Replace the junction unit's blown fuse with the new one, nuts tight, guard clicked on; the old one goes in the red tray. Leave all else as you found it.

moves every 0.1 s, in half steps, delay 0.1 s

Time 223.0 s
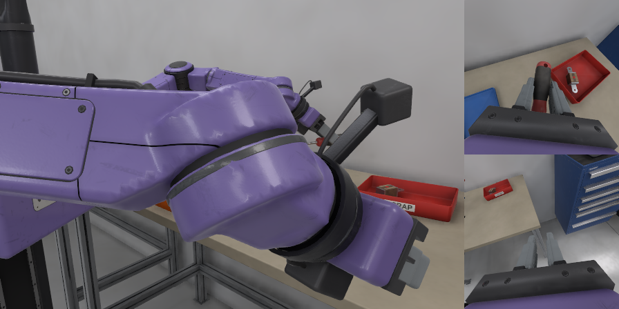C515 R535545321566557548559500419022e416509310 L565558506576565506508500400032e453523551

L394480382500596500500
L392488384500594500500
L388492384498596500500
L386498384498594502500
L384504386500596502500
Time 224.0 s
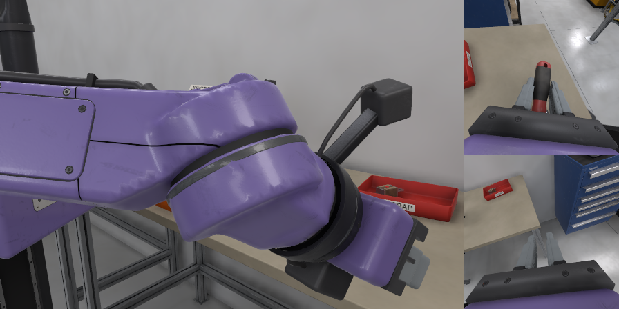C515 R535545321566557548559500419022e416509310 L515557455516565425402501480032e448534555

L448512457500540502500
L473508479500522500500
hold
hold
hold
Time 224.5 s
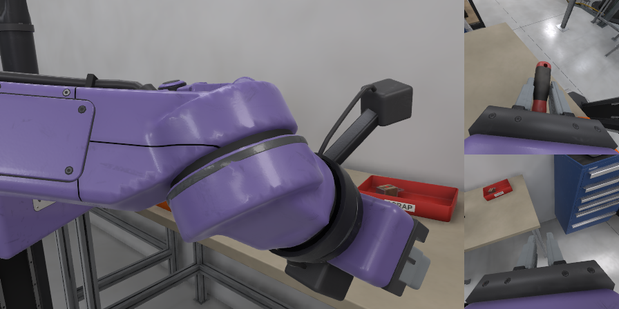C515 R535545321566557548559500419022e416509310 L508558449502564423400501498032e451529553

hold
B498500506
B494500516
B489500530
R498496506 B485499541
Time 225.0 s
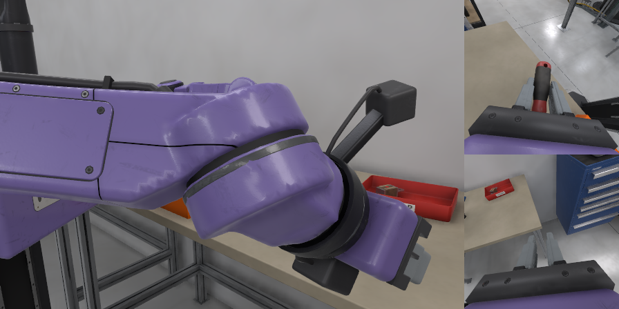C515 R537545327564557551562500421022e419509312 L506558454505564424400500494032e444529556

L496498506 B481499553
R500498506 B478499562
B475498569
R500498502 B473498576
L498498502 B471498580
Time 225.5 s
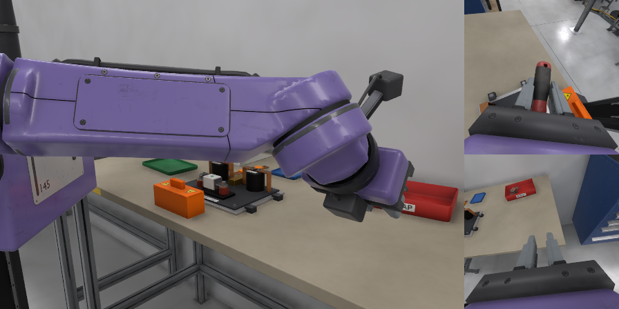C515 R546545366552557564578500437022e434509324 L487558483521564426404500472032e404529568

B470498582
R498500500 B469498584
B470498584
B471498581
B473498576
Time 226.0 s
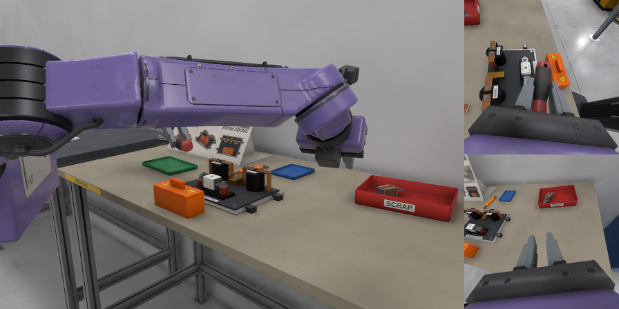C515 R543544417532557576592500462022e448509345 L453558512542564436416500446032e350529570

B475498569
B479498560
R502500496 B482499550
L502500498 B486499538
L504500498 B490499526
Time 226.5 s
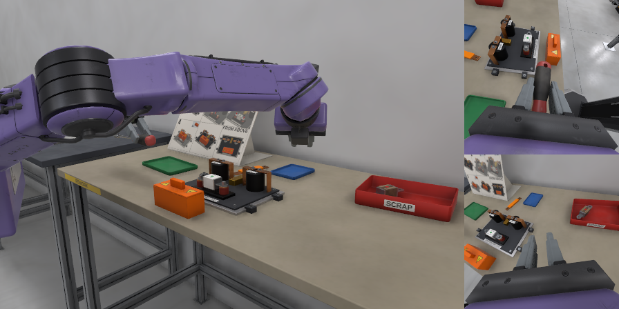C515 R534544450516557580598500481022e454509361 L426558526554564445428501430032e314529562

R502500496 L504500496 B495499515
R502502494
hold
hold
hold
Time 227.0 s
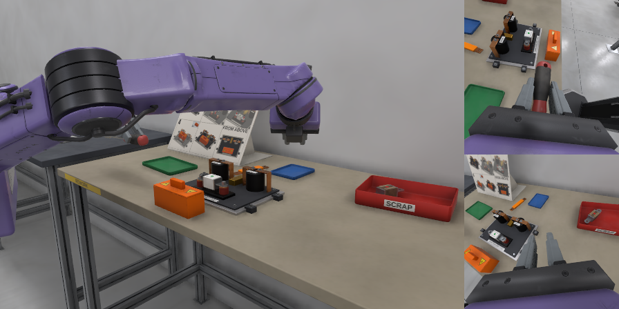C515 R532545453514557581599500483022e455509362 L424558527555564446430500429032e310529561

hold
L498512500 B500500500
L498528502
L496556502
L494578504
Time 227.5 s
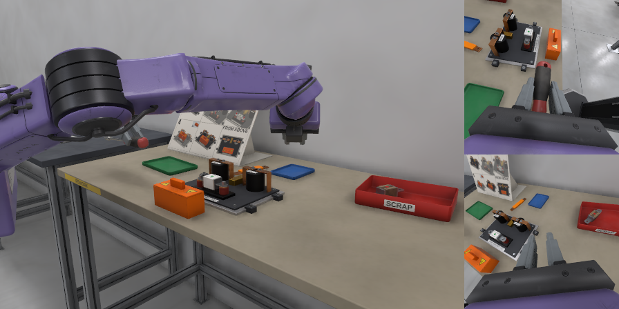C515 R532545454514557581599500483022e455509362 L423564527555564446430500429032e309530561

L494598504500498500500
L494606502
L496600502
L498588500
L498564502
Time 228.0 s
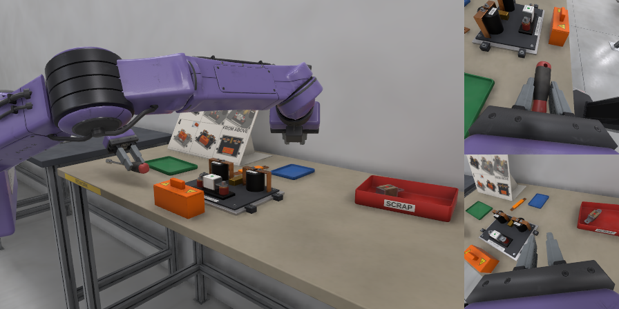C515 R532545454514557581599500483022e455509362 L422584528555564447430500428032e309533561

L500544500
L500526500
L500514500
hold
hold
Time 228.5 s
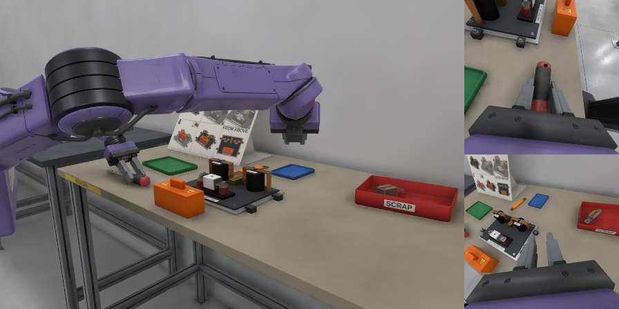C515 R532545454514557581599500483022e455509362 L422591528555564447430500428032e311533562

hold
R490502507500498500540 L500500500498500500526
R475506517500494500540 L500498500
R448512533500486500540 L498490502
R425518550500480500513 L496478504
R400522567500474500500 L494456508
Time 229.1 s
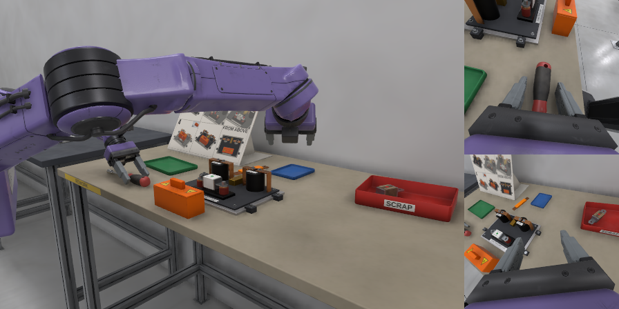C515 R527546457510557581599500488075e454508362 L422590528555564447431500428058e310533561

R386526576500472500500 L497434514
R378528582500468500500e503500512 L511414525500496500500
R378530582500468500500e507504518 L528402535498492498500
R378532580500468500500 L554396551498488498500
R378532580500468502500 L573392562496486496500
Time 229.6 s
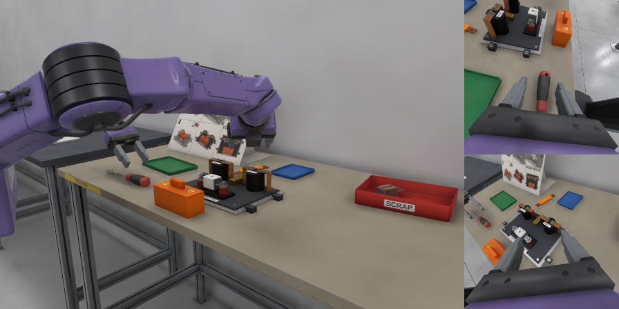C515 R502552474492558581600499510075e455508365 L424573533557563448433500426058e310531561

R378530580500468502500 L589390569496484496500
R378530580500468502500 L593390571496482494500
R378528580502468500500 L594390573496480494500
R378530580502468500500e513512561 L592390573496480494500
R378528580500468500500e513516569 L587398568496482494500
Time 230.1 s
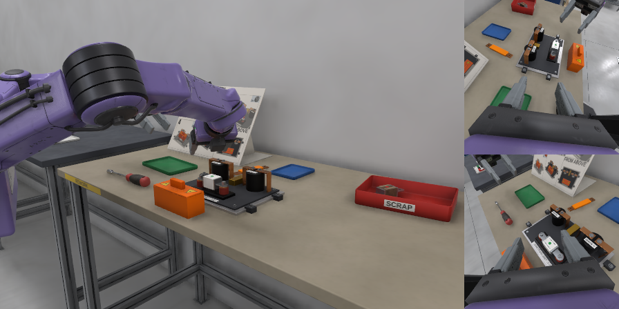C515 R475559492473557577594500533075e457508376 L443549548565560454442500418058e326514561

R378530580500468500500 L579408562498484494500
R378528578500468500500 L562430549498486496500
R378528578502468500500 L542452534500490496500
R378528578500468500500 L521476519
R380528578500470500500
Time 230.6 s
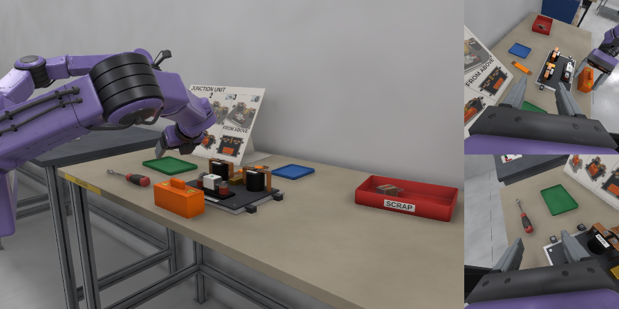C515 R446566511453558567582500557075e458511395 L458532559571558460451500413058e338507558

R388526572500472500500
R405524561502476500500e486532581
R430518545502482500500
R452512530502488500500
R477504515500494500500
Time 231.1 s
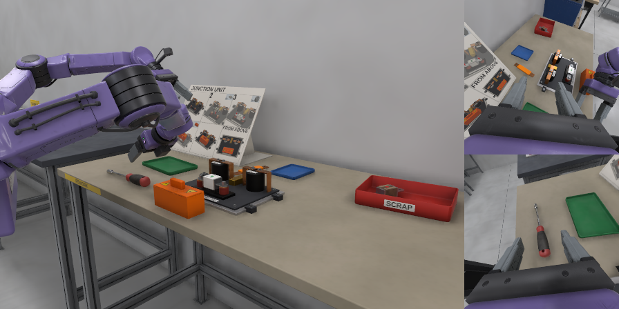C515 R427571524443557558571500570075e455516412 L458532560572557460451500413058e338507558

R490502505
hold
hold
hold
hold
hold
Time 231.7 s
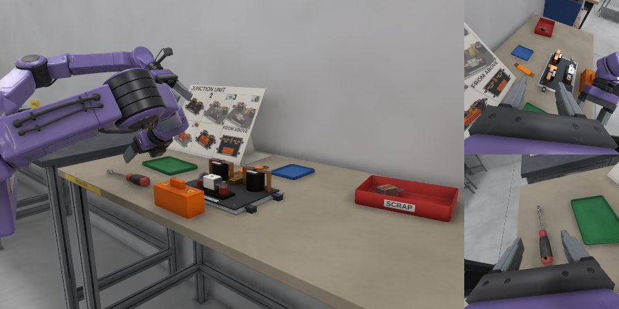C515 R425571525441558557570500572075e454516413 L458532559572557460451500413058e338507558

hold
R502498498
hold
hold
R500500500
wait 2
R494510504498498498481
R488524509494498494500
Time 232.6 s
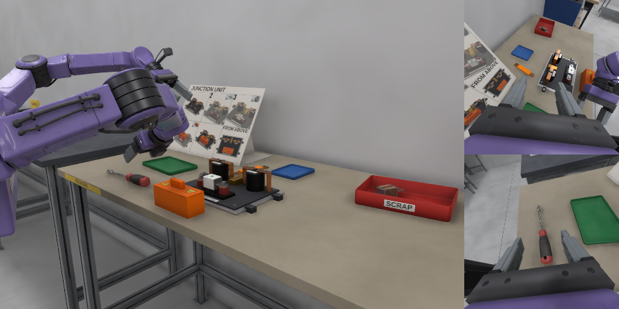C515 R425571525441558557570500572075e454516413 L458532560572557460451500413058e338507558

R477544519489496487500
R473558527485498483500
R473560525487498485500
R479554517489498487500
R490544507
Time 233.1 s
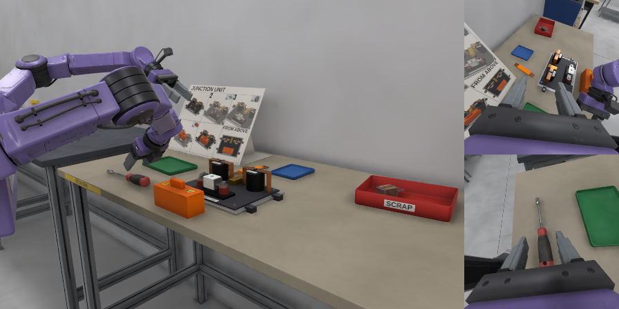C515 R420583530446568550568500573056e449516423 L458532560572557460451500413058e338507558

R496536502
R500532500
R502528500
R500524500
R500518500
